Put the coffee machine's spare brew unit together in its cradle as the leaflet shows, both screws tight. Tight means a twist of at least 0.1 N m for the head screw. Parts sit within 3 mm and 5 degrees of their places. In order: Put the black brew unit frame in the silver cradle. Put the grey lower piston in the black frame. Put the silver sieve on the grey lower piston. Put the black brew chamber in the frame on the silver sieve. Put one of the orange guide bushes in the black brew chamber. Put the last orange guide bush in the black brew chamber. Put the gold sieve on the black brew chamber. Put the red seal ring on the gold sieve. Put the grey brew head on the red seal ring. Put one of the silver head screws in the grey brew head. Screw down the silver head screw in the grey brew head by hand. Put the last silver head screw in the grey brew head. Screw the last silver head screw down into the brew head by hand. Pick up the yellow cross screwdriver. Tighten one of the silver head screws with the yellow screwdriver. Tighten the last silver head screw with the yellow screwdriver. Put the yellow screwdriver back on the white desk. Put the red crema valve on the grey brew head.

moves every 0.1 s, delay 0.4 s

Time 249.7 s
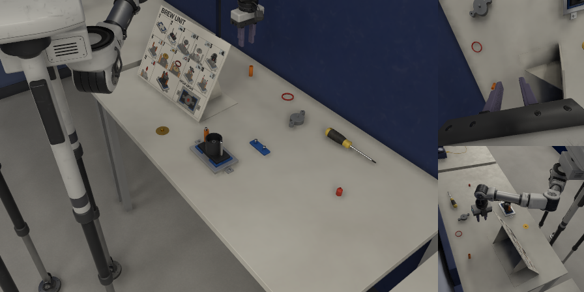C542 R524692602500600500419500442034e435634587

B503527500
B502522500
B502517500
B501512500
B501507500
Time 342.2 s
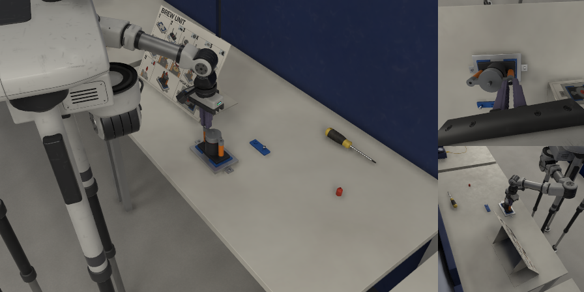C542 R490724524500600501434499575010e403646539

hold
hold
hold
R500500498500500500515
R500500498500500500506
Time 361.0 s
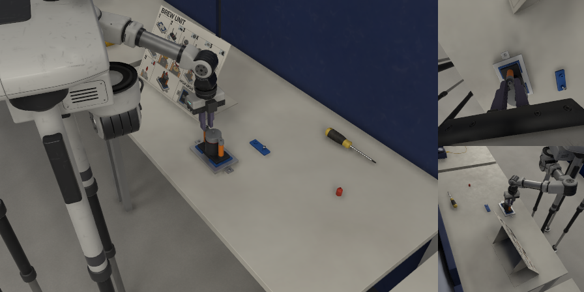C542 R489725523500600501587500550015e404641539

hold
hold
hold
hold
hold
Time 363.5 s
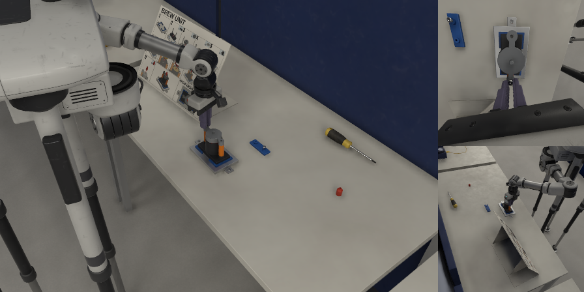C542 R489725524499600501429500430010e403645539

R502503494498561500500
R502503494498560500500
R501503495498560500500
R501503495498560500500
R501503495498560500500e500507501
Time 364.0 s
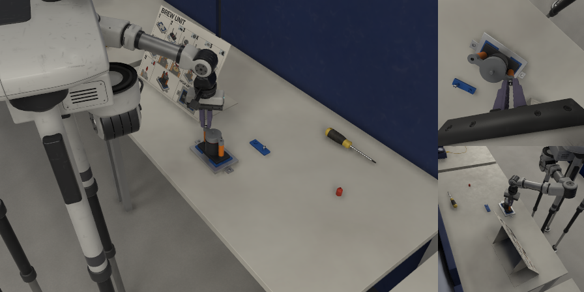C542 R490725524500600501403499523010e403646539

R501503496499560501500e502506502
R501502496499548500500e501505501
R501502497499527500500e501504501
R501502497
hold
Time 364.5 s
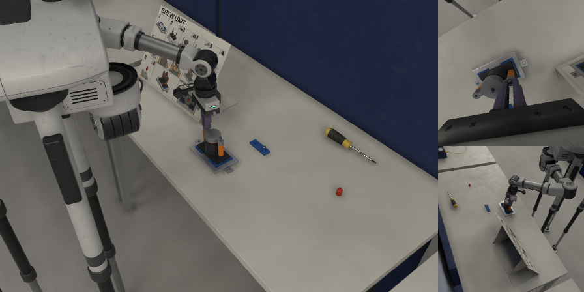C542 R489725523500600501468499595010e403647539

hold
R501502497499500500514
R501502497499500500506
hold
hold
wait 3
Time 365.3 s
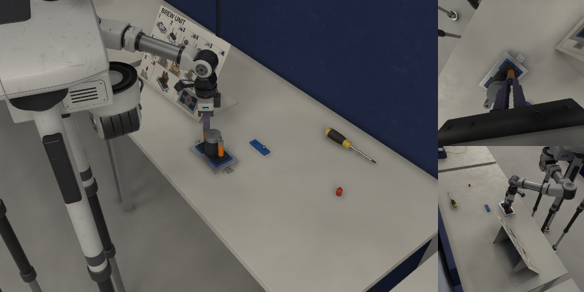C542 R490725523499600501500499600010e403648539

hold
R500495499
R501489499
R505486499500496500500
R511487500500492500500
R518492500500487500500
R523497500500482500510
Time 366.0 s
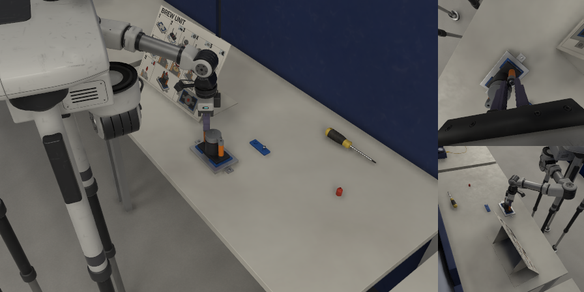C542 R490724523500600500500500600016e403648539

R527502499500477500500
R529504499500474500500
R531505498500470500500
R532507498500466500500
R533509498500463500500
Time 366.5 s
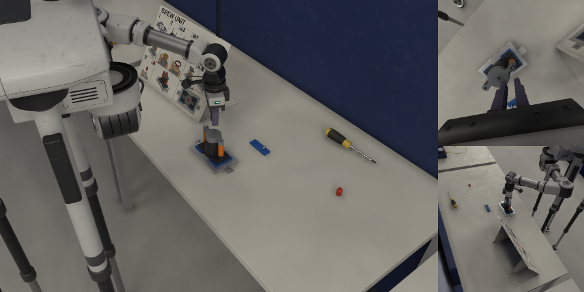C542 R497720522499600500480500598016e409645541

R533510499500462499500
R533510498500462499500
R533511498500462500500
R534512498500462500500
R534514499501463500500
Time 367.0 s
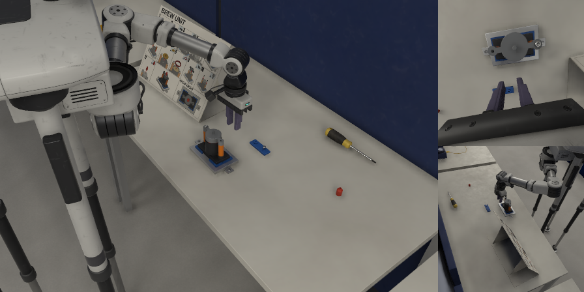C542 R513723521499600499430500572026e426646545

R532516499501468500500
R528517499500474499500
R521518499500481499500
R514517500500488499500
R507514499500494500500
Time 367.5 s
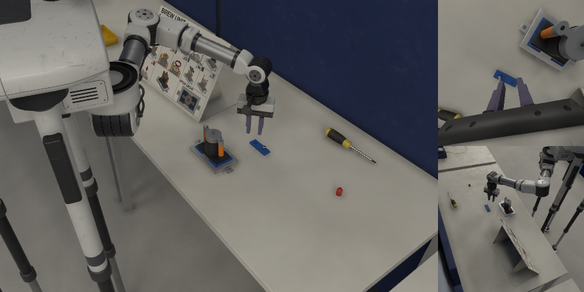C542 R530729520499600500401499515026e444649546

R502510500
R500506500
R500504501
hold
R500501500
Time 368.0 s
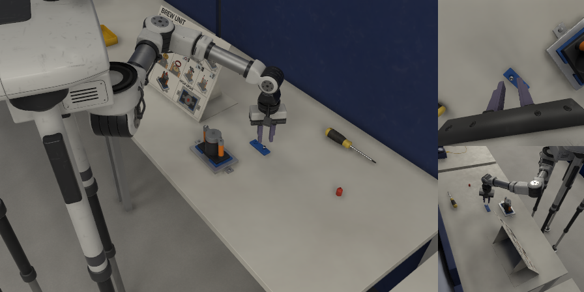C542 R538737520500600499400500490026e454654545

hold
hold
R501505499
R501510499
R501512499
R501510500
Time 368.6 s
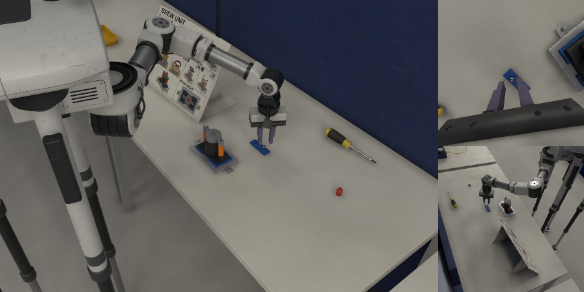C542 R538739520500600499400500490026e455655545

R500508500
R500506500
R500504500
R500503500
hold
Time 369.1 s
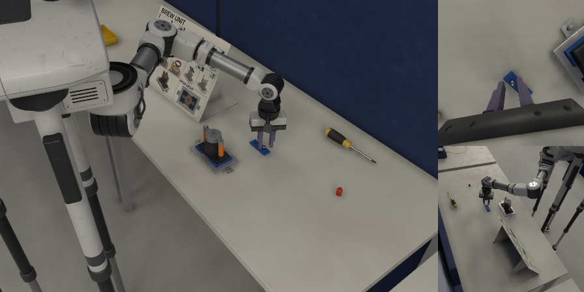C542 R539743520500600499400500490026e456658545

hold
hold
hold
R499500500500500500475
hold
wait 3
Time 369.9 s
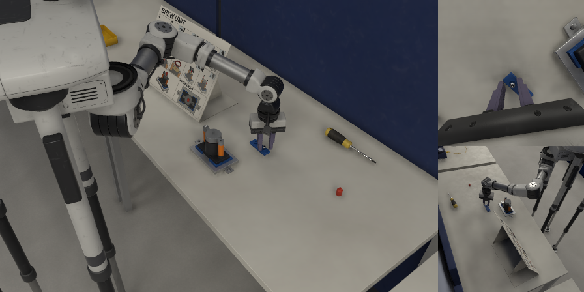C542 R538745520500600499400500490026e456659545

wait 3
R500494500
R499488500500499500500
R497483500500497500500
R493481498500494500500
R487478495500488500500e487488501
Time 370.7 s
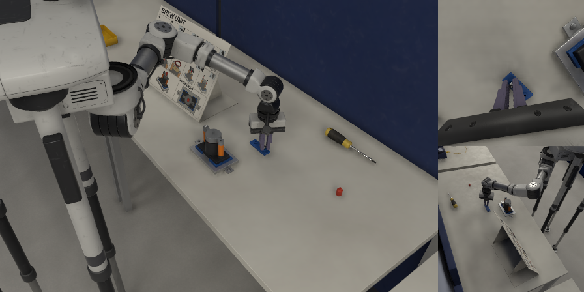C542 R538745520500600499400500490009e456659545

R482476492500482500500e480488502
R477477491500476500500
R474478490500472500500
R472480489500468501500
R470480489499465501500
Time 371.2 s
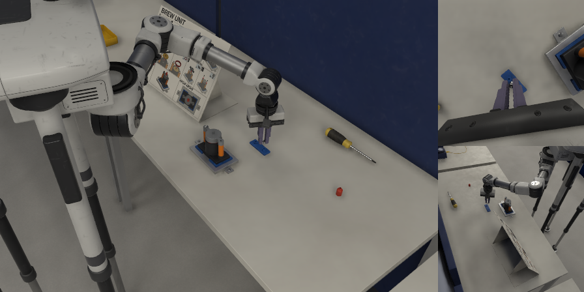C542 R536737519500600500402500482009e452654546

R470481488499463500500
R470481488500463500500
R470482488500465500500
R470484489500468501500
R471489490499473501500
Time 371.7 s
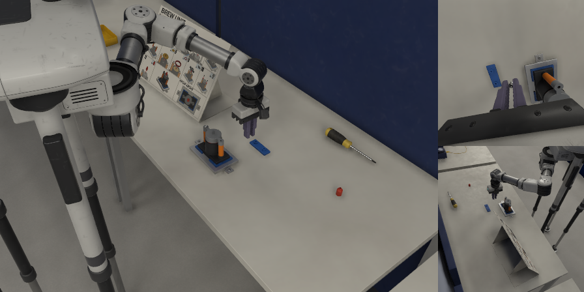C542 R523726514500600500423500437009e440646546

R474494491499478501500
R482502493500486500500
R490507495500492500500
R496509498500496500500
R499508499
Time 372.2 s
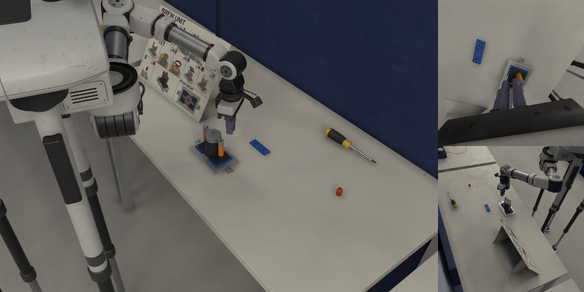C542 R507718509500600500470500405009e427637543

R500506500
hold
hold
hold
R500502500
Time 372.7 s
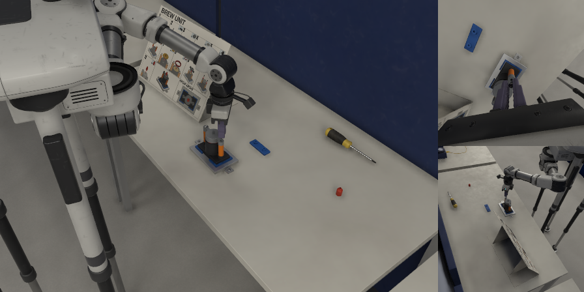C542 R502720507500600500484500401010e423637543

hold
R500503500
R500502500
hold
R500501500
hold
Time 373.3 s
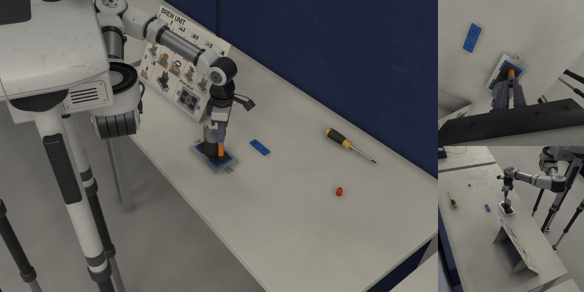C542 R502721507500600500484500401010e423637543

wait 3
R500501500
R500502500
R500503500
R500504500
R500504500
hold
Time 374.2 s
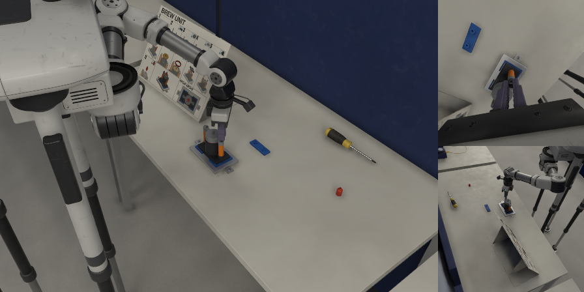C542 R502722507500600500484500401010e423638543

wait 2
R500501500
R500502500
R500503500
R500504500
R500505499
R500506499
hold
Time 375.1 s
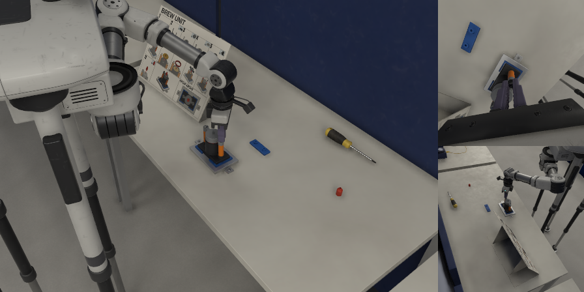C542 R502724507500600500484500401010e424639543

hold
R500503500
R500501500
hold
R501501499
R501501500
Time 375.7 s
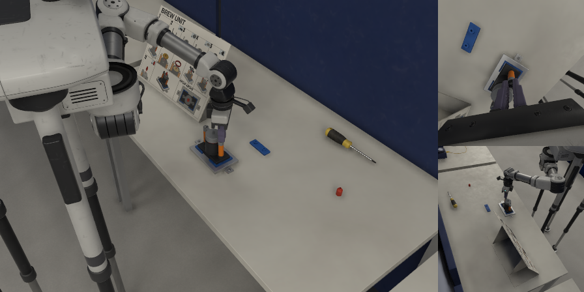C542 R502724507501600500484500401010e424639543

hold
R500501500
R499501500
hold
hold
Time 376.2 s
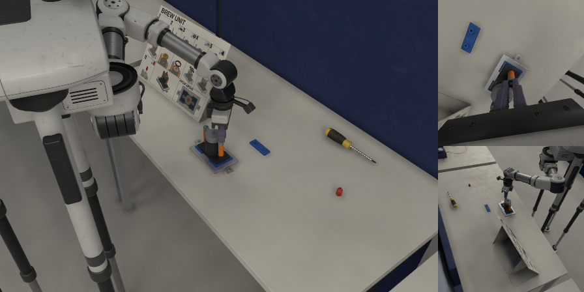C542 R502724507500600500484500401010e424639543

R499502499
hold
R500502499
hold
R501502500
hold
R500502500
R499503500
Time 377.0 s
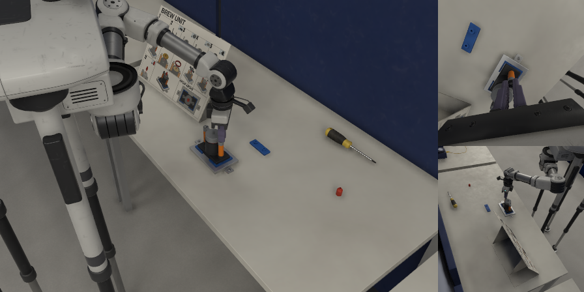C542 R502724507501600500484500401010e424639543

R499504500
R499506500
hold
hold
R499503500
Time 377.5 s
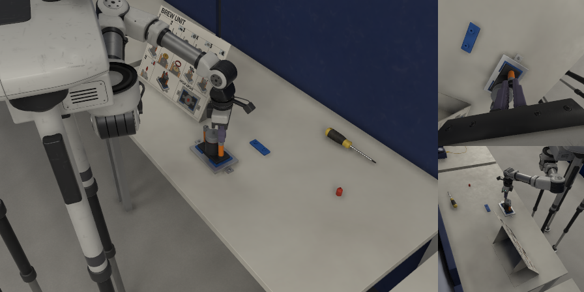C542 R502724507501600500484500401010e424639543

R499501500
hold
R499501501
R498501500
hold
R498501499
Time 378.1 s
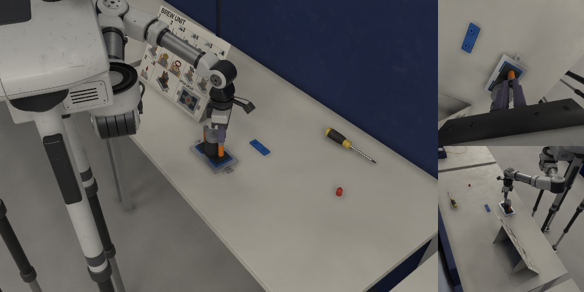C542 R502724507501600500484500401010e423639543

R499501498
R500502498
R501502499
hold
hold
R500502500
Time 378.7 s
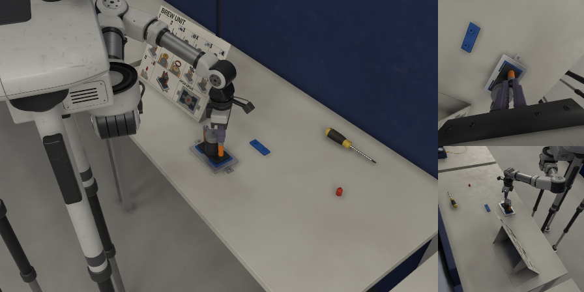C542 R502724507501600500484500401010e423638543

R500502501
hold
R499502501
R499503500
R499504499
R499505499
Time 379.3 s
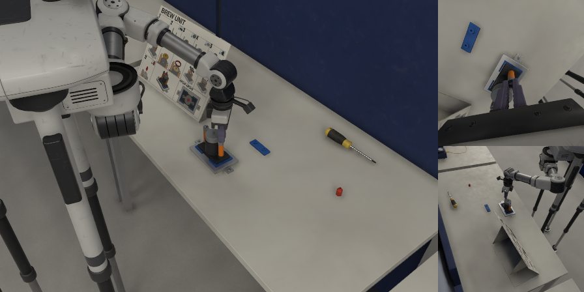C542 R502724507500600500484500401010e424638543

R499506500
hold
hold
R499503499
R499501499
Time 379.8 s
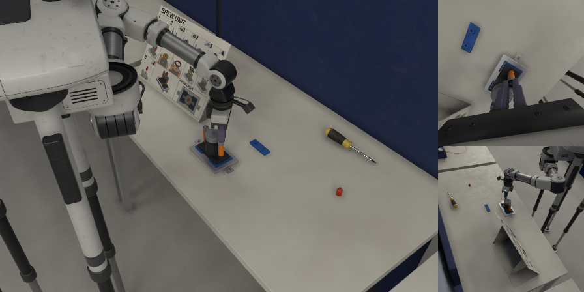C542 R502724507501600500484500401010e424639543

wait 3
R500502499
hold
hold
R500502500
hold
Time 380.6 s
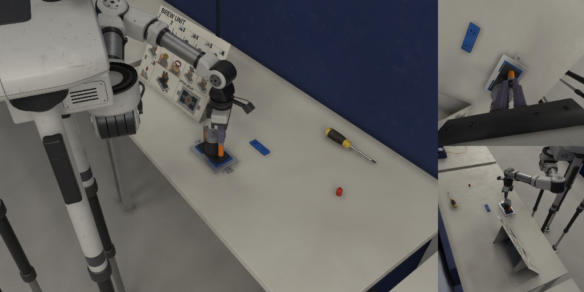C542 R502724507501600500484500401010e423638543

R499502501
hold
hold
R499502500
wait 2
R499503500
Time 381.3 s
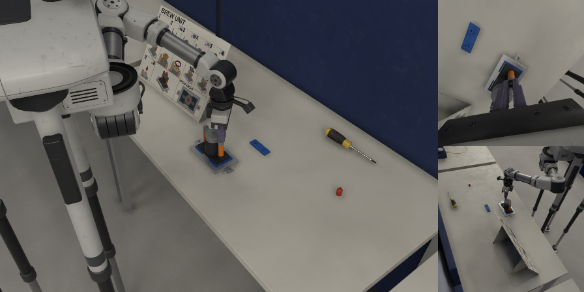C542 R502724507501600500484500401010e423639543

hold
R500505500
R500506500
R499507500
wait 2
R499505500
R500504500500502500500
R500504500500508500500
R499504500500516500500
R499504500500521501500
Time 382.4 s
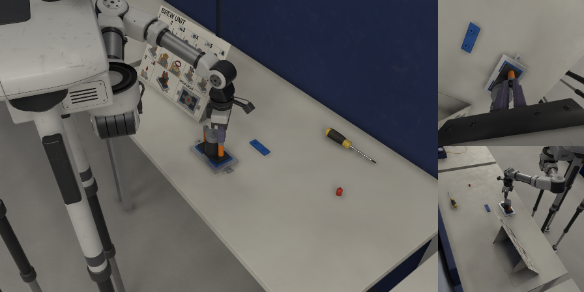C542 R502724507501600500484500401010e424639543

R499504500500522501500
R499504500500522501500
R499503500500522500500
R499503500500522500500
R499504500500521500500
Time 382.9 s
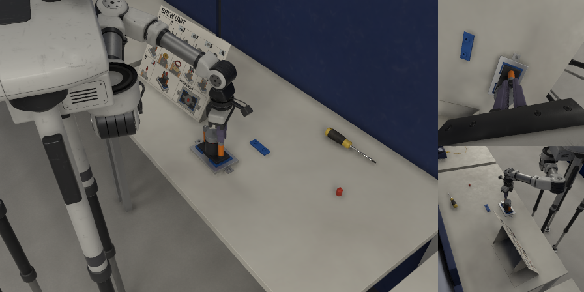C542 R502724507501600500463500407010e423639543

R499503500500521501500
R499503500500522501500
R499504500500522501500
R499504500500522500500
R500504500500522500500
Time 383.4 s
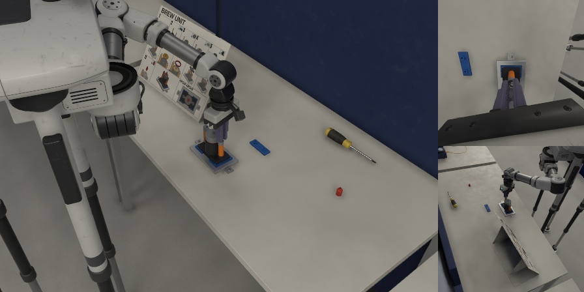C542 R502724506501600500432501426010e423640543

R500504501500522500500e500507501
R500503501500522500500
R499501500500520500500
R499500500500513500500
hold
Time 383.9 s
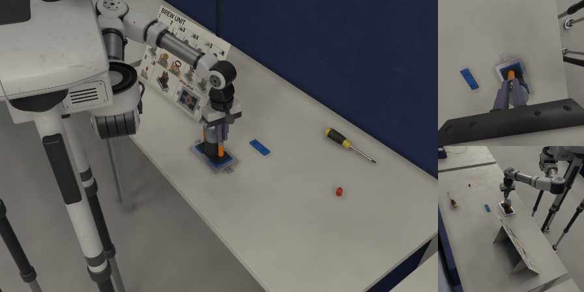C542 R502724506501600500410500456010e423640544

hold
hold
R500500500500520501500
R499499500500539501500
R499500500500550500500
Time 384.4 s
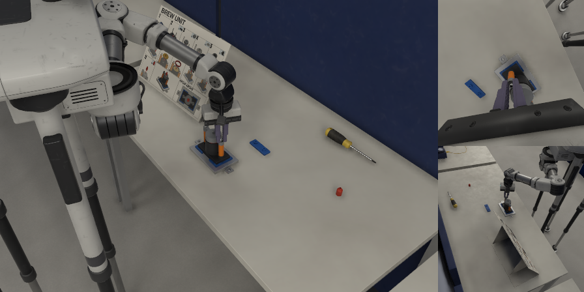C542 R502725506501600499403501478010e423642544

R499500500500550500500
R499500500500550500500
R499500500500550500500
R499500500500550500500
R500500500500550500500
